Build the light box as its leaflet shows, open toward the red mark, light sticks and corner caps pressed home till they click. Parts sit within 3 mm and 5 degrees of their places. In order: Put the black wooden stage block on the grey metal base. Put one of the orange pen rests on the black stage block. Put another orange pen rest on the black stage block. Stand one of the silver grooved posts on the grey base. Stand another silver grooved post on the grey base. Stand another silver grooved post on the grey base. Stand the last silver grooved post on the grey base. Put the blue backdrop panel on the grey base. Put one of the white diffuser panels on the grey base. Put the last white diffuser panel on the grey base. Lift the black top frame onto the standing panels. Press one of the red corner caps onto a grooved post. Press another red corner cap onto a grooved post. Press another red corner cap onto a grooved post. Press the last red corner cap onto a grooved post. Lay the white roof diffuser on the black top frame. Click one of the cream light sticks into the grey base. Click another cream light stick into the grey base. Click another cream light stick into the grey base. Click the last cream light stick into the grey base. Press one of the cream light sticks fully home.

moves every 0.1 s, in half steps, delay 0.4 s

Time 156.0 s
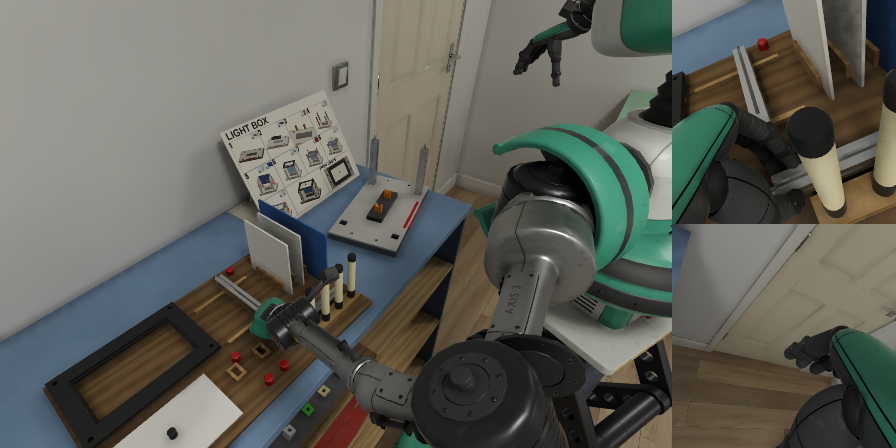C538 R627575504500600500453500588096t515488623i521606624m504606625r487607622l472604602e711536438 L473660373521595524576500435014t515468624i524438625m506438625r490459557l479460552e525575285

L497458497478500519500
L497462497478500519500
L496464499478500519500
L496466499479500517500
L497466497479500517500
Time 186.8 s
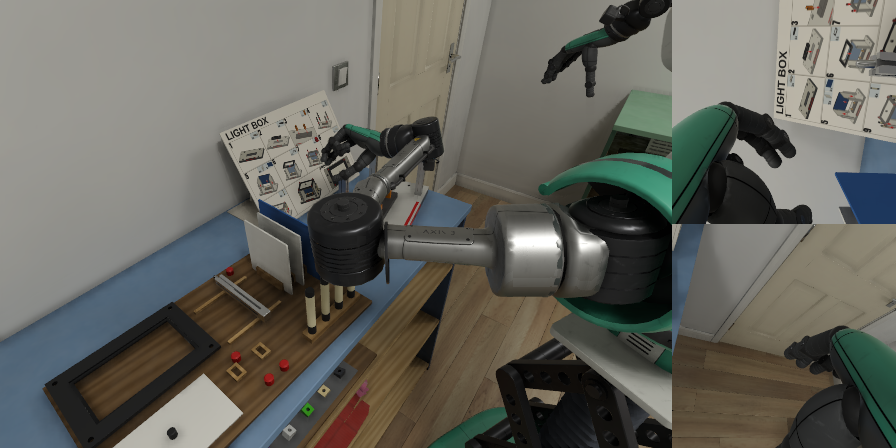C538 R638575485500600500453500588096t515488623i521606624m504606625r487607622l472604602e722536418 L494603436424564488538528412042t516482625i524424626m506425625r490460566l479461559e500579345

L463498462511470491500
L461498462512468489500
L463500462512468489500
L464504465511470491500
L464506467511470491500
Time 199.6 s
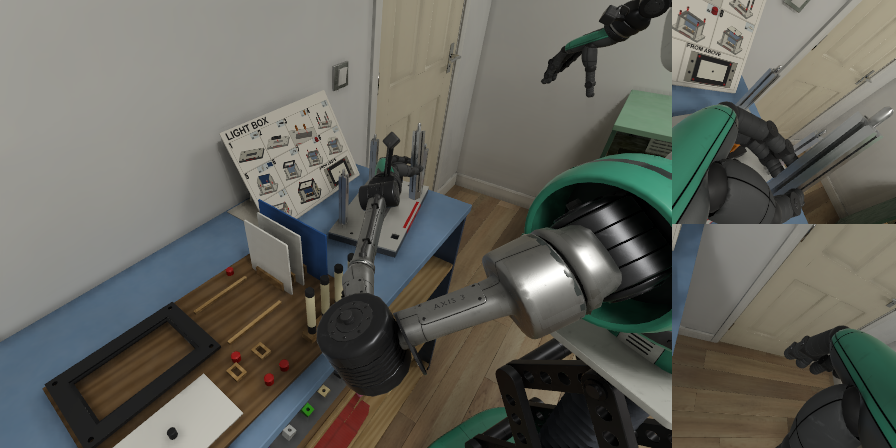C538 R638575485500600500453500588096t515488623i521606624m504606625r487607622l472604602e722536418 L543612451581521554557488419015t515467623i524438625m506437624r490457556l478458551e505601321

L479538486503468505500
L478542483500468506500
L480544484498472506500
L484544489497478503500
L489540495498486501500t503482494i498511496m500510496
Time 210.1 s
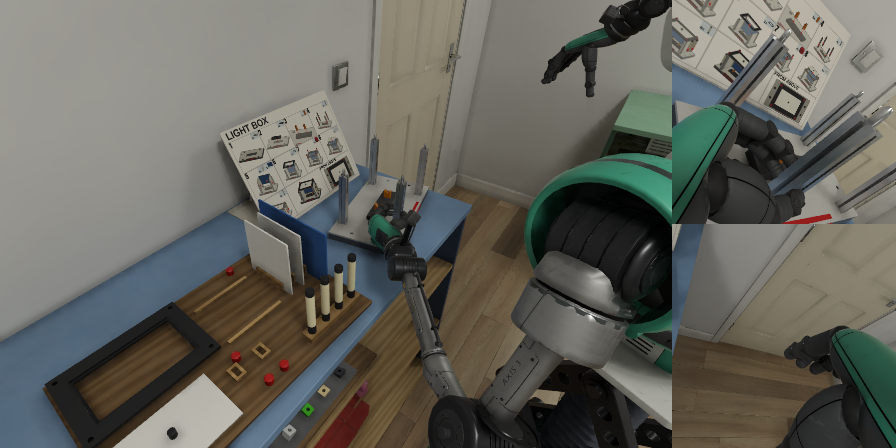C538 R638575485500600500453500588096t515488623i521606624m504606625r487607622l472604602e722536418 L535640445551518584585502448015t515468624i524438625m506438624r490457556l478458551e542634308

hold
L500500500
L500502500
L501502498
Lt501480493
hold
L500500500
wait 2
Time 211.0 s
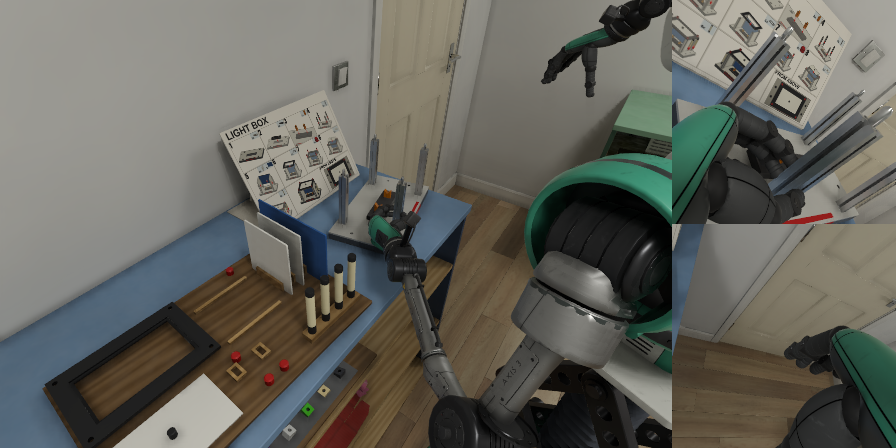C538 R638575485500600500453500588096t515488623i521606624m504606625r487607622l472604602e722536418 L535641445551518584585502448015t515468624i524438625m506438624r490457556l478458551e542634308

hold
L500500500
L500502500
L500504500
L500506500
L498508499
L498508499
L499508502
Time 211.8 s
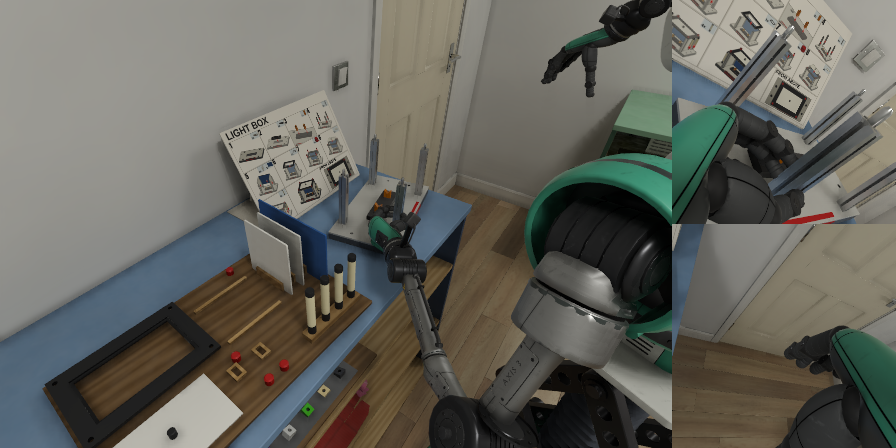C538 R638575485500600500453500588096t515488623i521606624m504606625r487607622l472604602e722536418 L535642445551518584585502448015t515468624i524438625m506438624r490457556l478458551e542634308

L499508502
hold
L500502500
hold
hold
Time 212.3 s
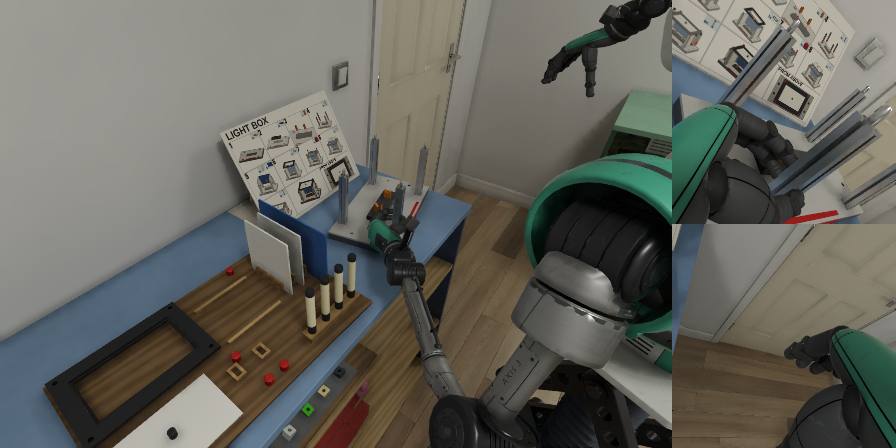C538 R638575485500600500453500588096t515488623i521606624m504606625r487607622l472604602e722536418 L535644445551518584585502448015t515468624i524438625m506438624r490457556l478458551e542635309

hold
L500500500t501490497i499505498m500505498
Lt499500500i500501500m500501500
Lt500501500i500499500m500499500
Lt500501500i500498500m500498500
Lt501501500i500498500m500497500
Lt501502500i500497500m500497500
Lt500509500i500492500m500491500r500502504l500501503
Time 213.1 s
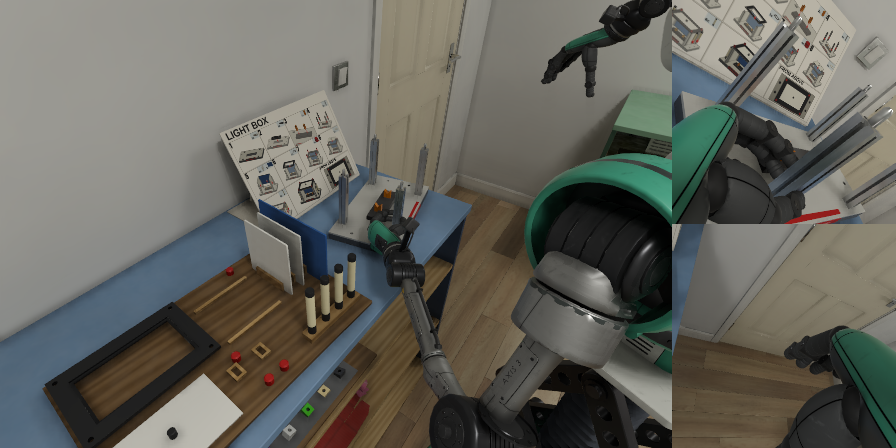C538 R638575485500600500453500588096t515488623i521606624m504606625r487607622l472604602e722536418 L535645445551518584585502448017t514470624i524437625m506438624r490457556l478458551e542635309

Lt500510500i500490500m500491501r500501503
Lt500508500m500493501r500502506l501502506
Lr500500504
Lr500500504l500500503
Lm500499500r500500502l500500502
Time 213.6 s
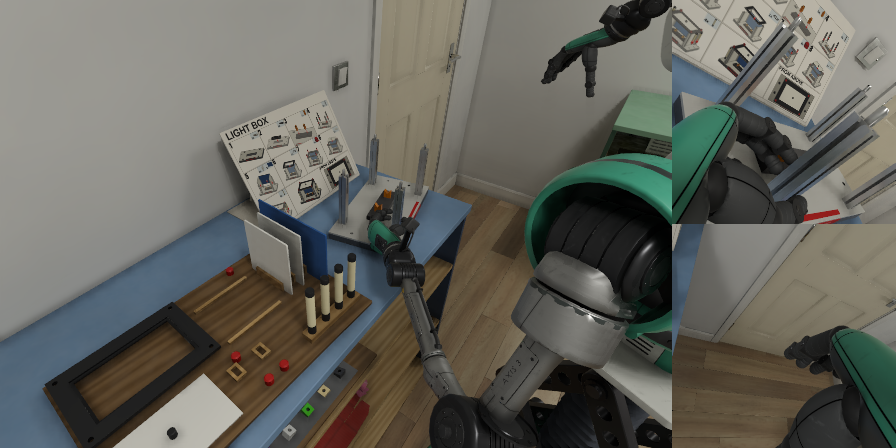C538 R638575485500600500453500588096t515488623i521606624m504606625r487607622l472604602e722536418 L535645445551518584585502448031t515476624i524430625m506430624r490458558l478459553e542635309

Lr500500502l500500502
hold
Lr500501501
Lr500501501
hold
L501498498
L499498496r500500501
L497494489
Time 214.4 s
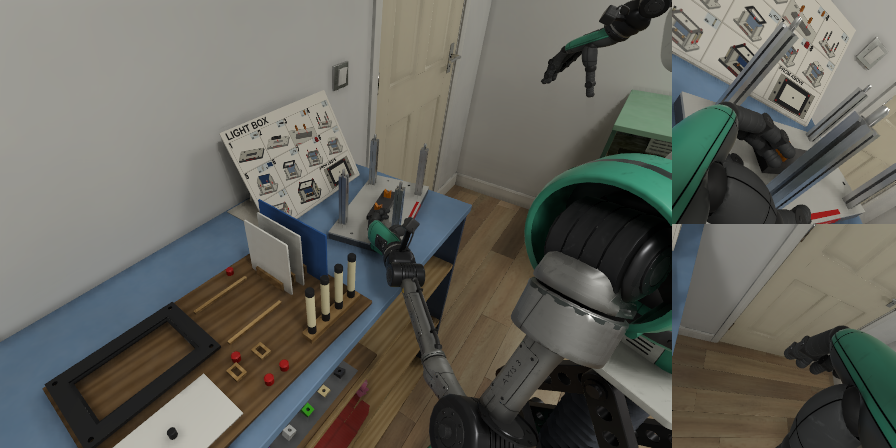C538 R638575485500600500453500588096t515488623i521606624m504606625r487607622l472604602e722536418 L535645445551518584585502448042t515481624i524425625m506425625r490459565l479461559e542635309

L494488477
L490476468
L487464465
L487446471500504500500
L490428485500508500500
L493416496499510498500e429448492
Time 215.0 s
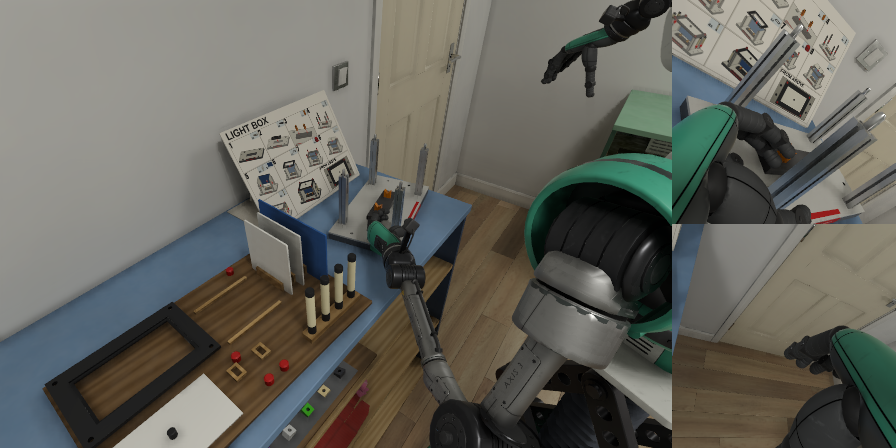C538 R638575485500600500453500588096t515488623i521606624m504606625r487607622l472604602e722536418 L534643442551518584585502448042t515481624i524425625m506425625r490460566l479461559e542634306

L493410502499512498500
L491408502498512499500
L489408501498512501500
L484422504494510507500i500501500m500501500
L475446507487506515500
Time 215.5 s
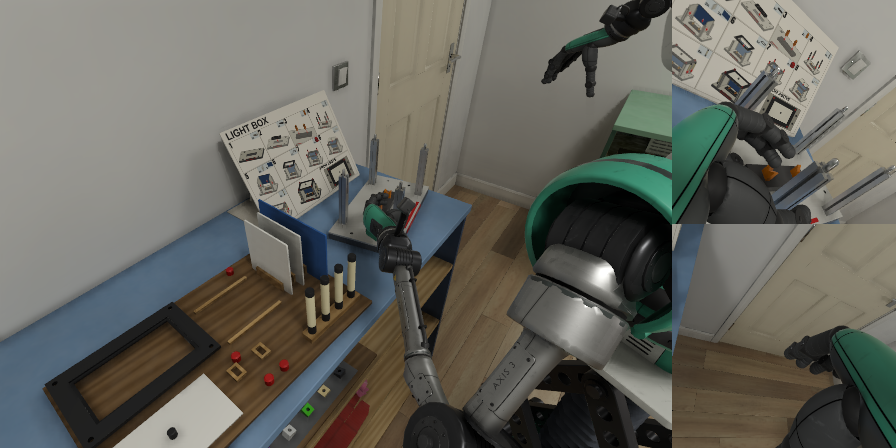C538 R638575485500600500453500588096t515488623i521606624m504606625r487607622l472604602e722536418 L531625437556518581582501443042t515481624i524425625m506425625r490460566l479461559e531624300

L465466513483504522500t500498500i500499500
L455478518480502527500t501493499i500502500m500502499r500500499l500500499
L448484521479502529500t500499500i500500501m501500500r500501500l500501500
L451486519479502529500t500494499i500503500m500503500r500500499
L454486516479504529500t500501500i500502500m500501500r500500501
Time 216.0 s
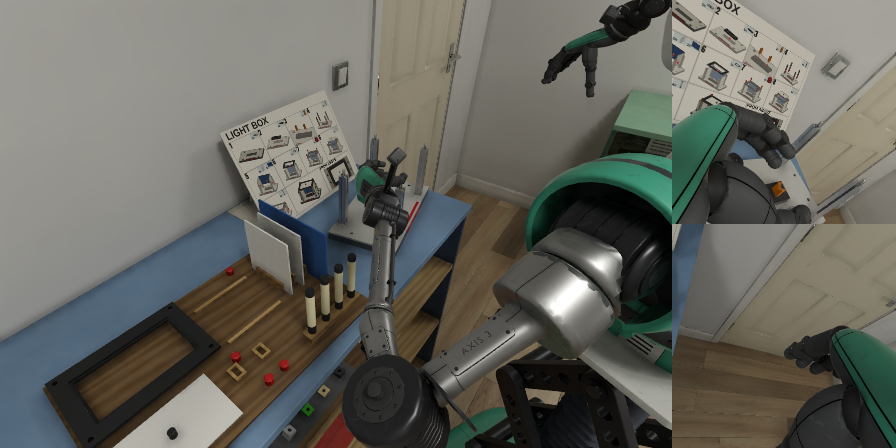C538 R638575485500600500453500588096t515488623i521606624m504606625r487607622l472604602e722536418 L527607438560528575577502437041t515481624i524426625m506426625r490460566l479461559e512605302

L459490511478508527500t500497500m500501500r500499500
L460492507478512525500t500494499i500504499m500503499r500500498l501499498
L463494506478514525500t500500501i500501500m500501500r500500499l501499500
L463496504478516527500t500497500i500503500m500503500r500500499l500499500
L467496505478516525500t500504501i500499501m500500501r500500501l500500501
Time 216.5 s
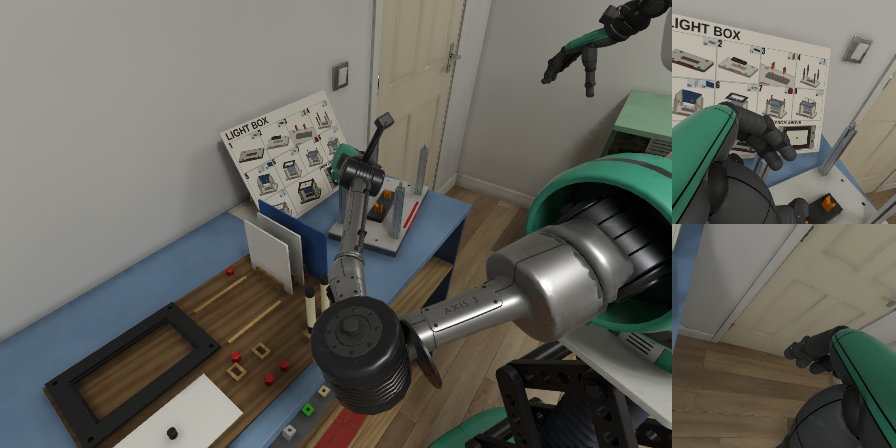C538 R638575485500600500453500588096t515488623i521606624m504606625r487607622l472604602e722536418 L514604443551557565574510433034t515476624i524428625m506428625r490460566l478461559e503589310

L468494503479518523500t500502500i500501500
L469496499481520524500r500500501
L470498496481524522500t499500500i500501500m500501500
L471498494482526520500t500499500
L471496494484526520500t500498500
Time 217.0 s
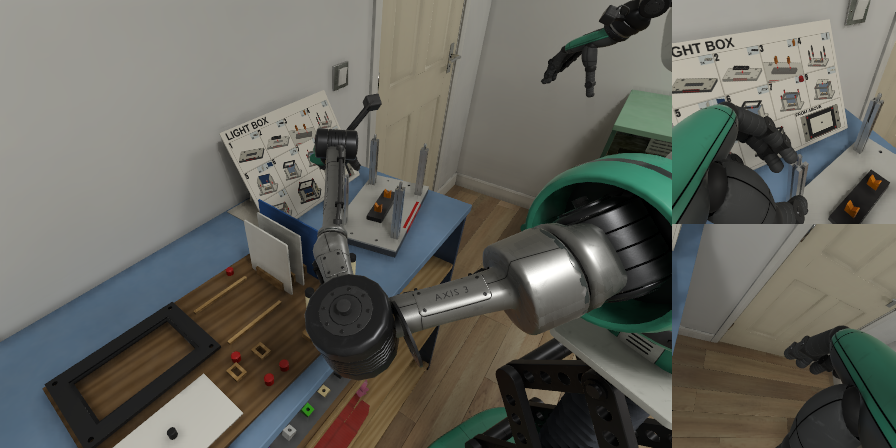C538 R638575485500600500453500588096t515488623i521606624m504606625r487607622l472604602e722536418 L504603443543578544561511421030t515475624i524430625m506430625r490460565l479461559e501590319

L473498494484526518500t501493499i500503499m500503499r500500499l500500499
L475498493485528516500t500498500i500501500m500501500r500500501l500500501
L476500491487530515500t501493498i500504499m500504499r500500499l500500499
L476502489489530516500t500501500i500499500m500499500r500500501l500500501
L477504487490532514500t500496500i500501500m500502500r500500499l500500499
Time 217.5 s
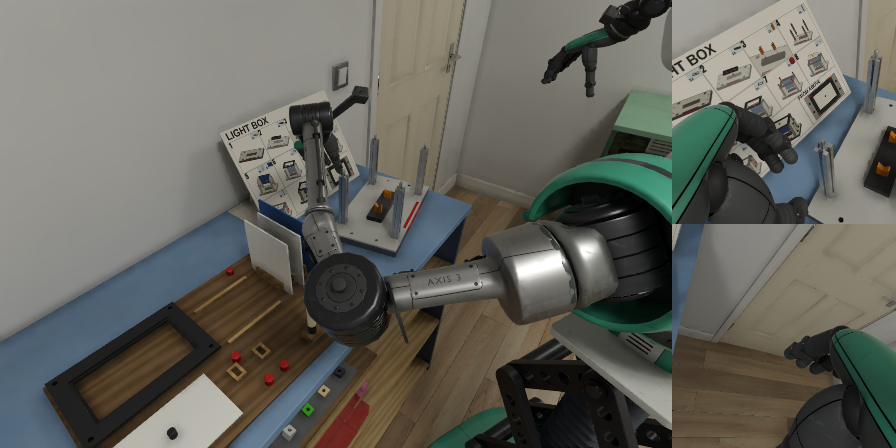C538 R638575485500600500453500588096t515488623i521606624m504606625r487607622l472604602e722536418 L495603441534592521539506408028t515474624i524431625m506431625r490460566l479461559e500590329

L477504487492532514500t499503501i500500501m500501501r500500501l500500501
L477504487492532514500t500498500i500501500m500502500r499500500l501500500
L477502487494534513500t501492498i499505499m500505499r500500497l500500498
L477502485497536510500t500500501i500501500m500501500r500500501l500501500
L475504485499536510500t500498500i500502500m500502500r501500500l500500499
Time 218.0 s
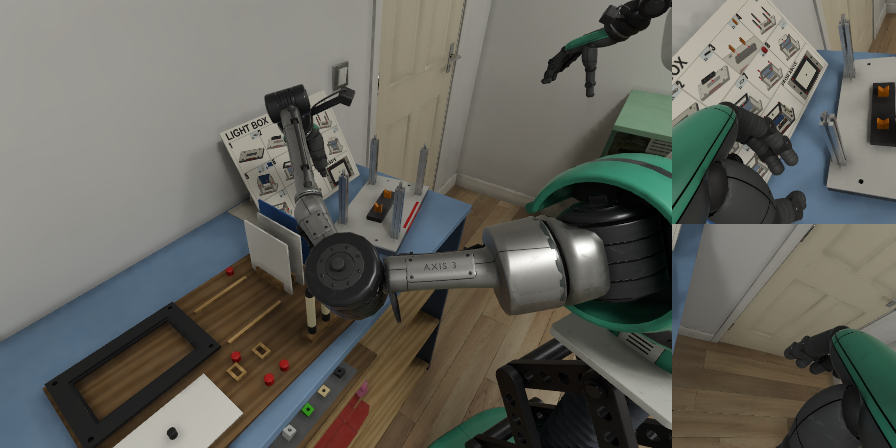C538 R638575485500600500453500588096t515488623i521606624m504606625r487607622l472604602e722536418 L488604438525597502511499401021t515469624i524433625m506434625r490460565l479461559e500588337

L477502485500534508500t499504501i500498501m500499501r500500502l500500501
L477504485500534508500i500501500
L477504485502536509500l500500501
L477508485504536507500
L478514483508534509500
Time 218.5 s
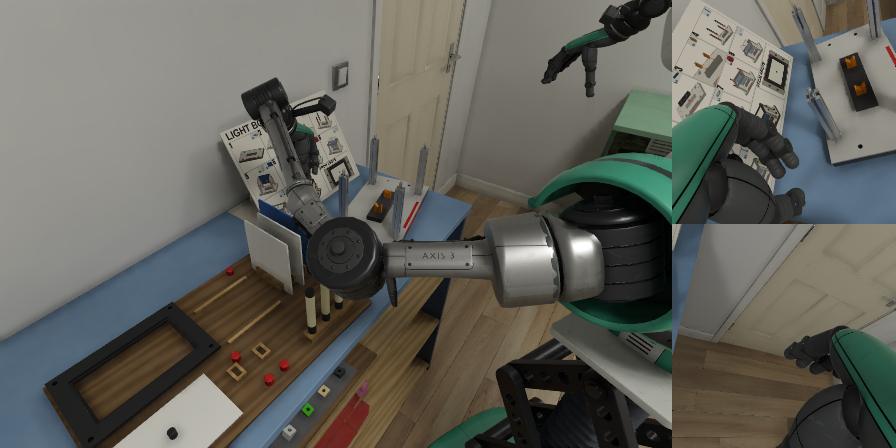C538 R638575485500600500453500588096t515488623i521606624m504606625r487607622l472604602e722536418 L482605434513599493479496402015t516467624i523436625m506437625r490460565l479461558e501586343

L478518483510532507500
L478520483509532505500
L483526487507528504500
L488540490505520504500
L493548494503510503500
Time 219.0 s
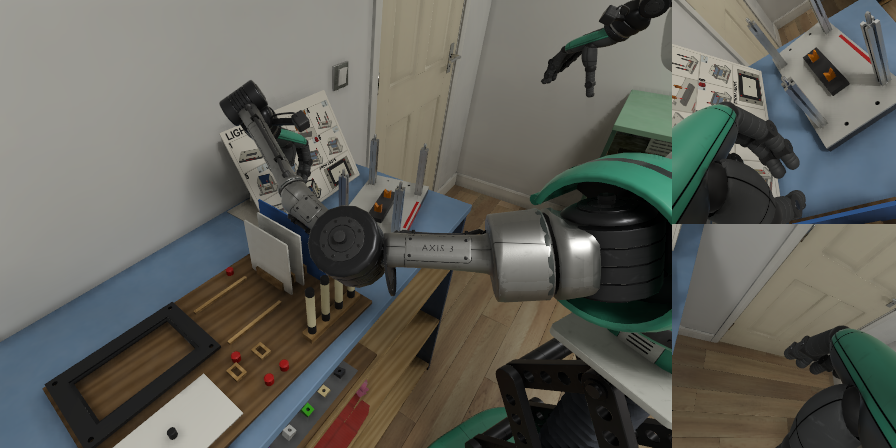C538 R638575485500600500453500588096t515488623i521606624m504606625r487607622l472604602e722536418 L475608430504600495450497414018t515469624i523437625m506436625r490460566l478461559e501585347

L497546497
L501534498
L500520500
L500508500
hold
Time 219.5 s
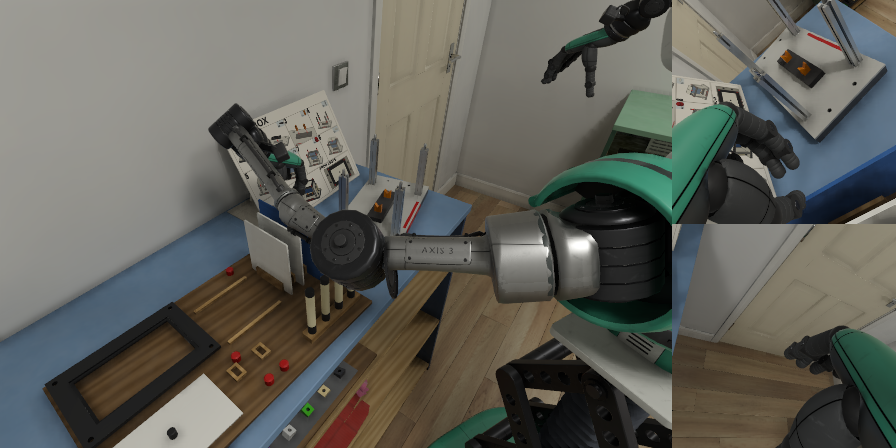C538 R638575485500600500453500588096t515488623i521606624m504606625r487607622l472604602e722536418 L472618427500600500435500424018t515469624i523437625m506436625r490460566l478461559e502587348

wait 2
L501502498
L501508498
L500516500
L500524500e500502494
L499530498
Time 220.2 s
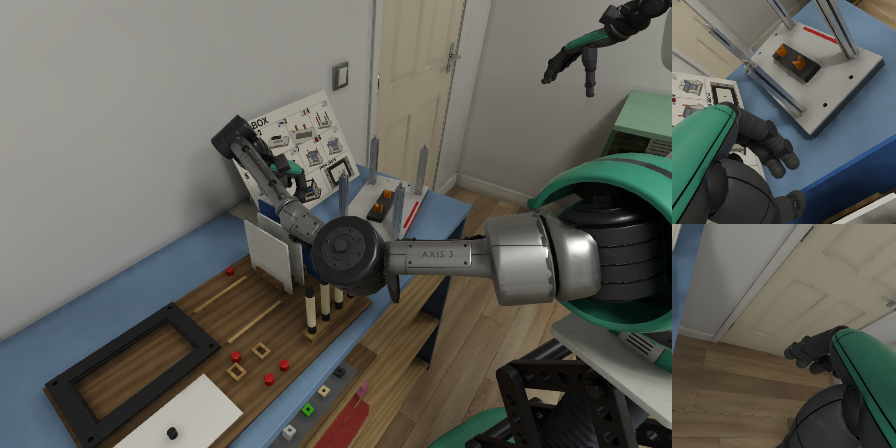C538 R638575485500600500453500588096t515488623i521606624m504606625r487607622l472604602e722536418 L472622427500600500435500424018t515469624i523437625m506436625r490460566l478461559e502589347

L497530497
L501522498
L500512500
hold
hold
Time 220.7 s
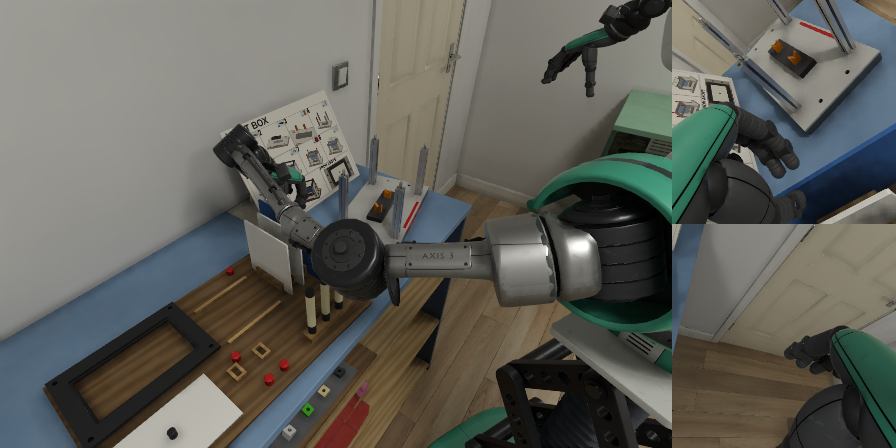C538 R638575485500600500453500588096t515488623i521606624m504606625r487607622l472604602e722536418 L471627427500600500435500424018t515469624i523437625m506436625r490460566l478461559e502590346

hold
Lt500496500i500504500m500505500
hold
Lt500496500i500504500m500505500
Lt500496500i500504500m500505500
Li500504500m500505500
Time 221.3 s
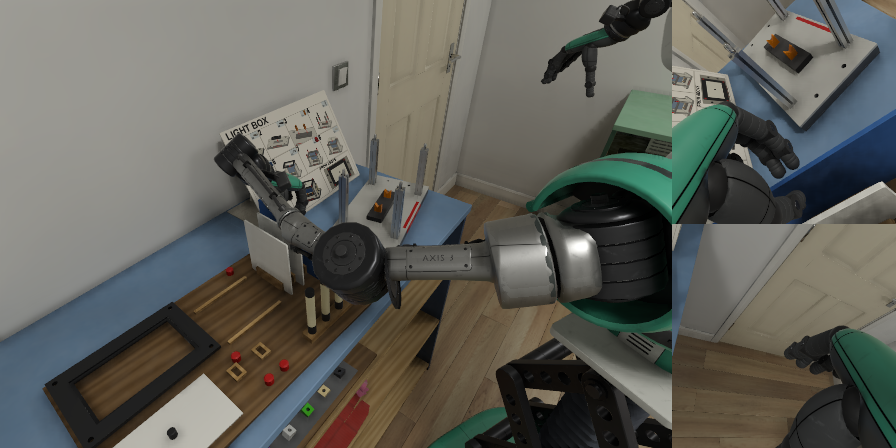C538 R638575485500600500453500588096t515488623i521606624m504606625r487607622l472604602e722536418 L471630427500600500435500424018t515469624i523437625m506436625r490460566l478461559e503591346

Lt500496500i500504500m500506499
Lt500496500i500504500m500505499
Lt500501500i500504500m500501500
Lt500498499i500501500m500501499
Lt501484494i499505497m499508496r500500498l500500499
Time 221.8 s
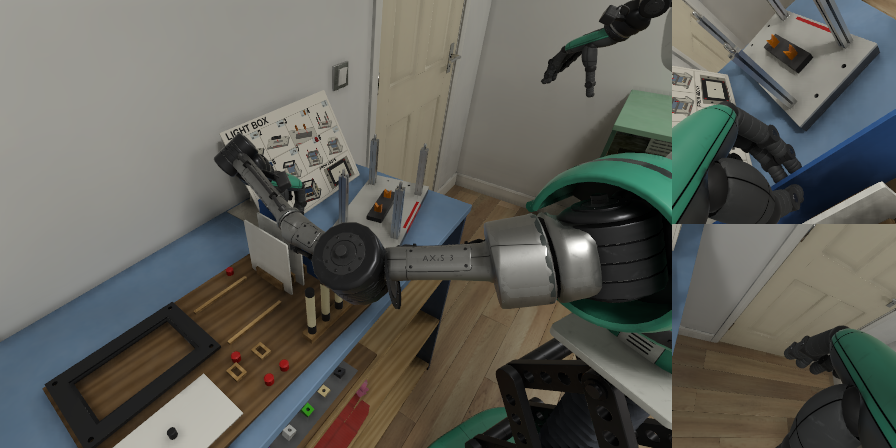C538 R638575485500600500453500588096t515488623i521606624m504606625r487607622l472604602e722536418 L471630427500600500435500424004t515463624i524443625m506444626r490460566l478461559e503591346

Lt503470486i497511494m499514492r500500497l501500497
Lt505463480i496517492m498518489r500500497
Lr500500497l501499497
Li497517492r500500497
L500494500m497518489r500500497l500500498
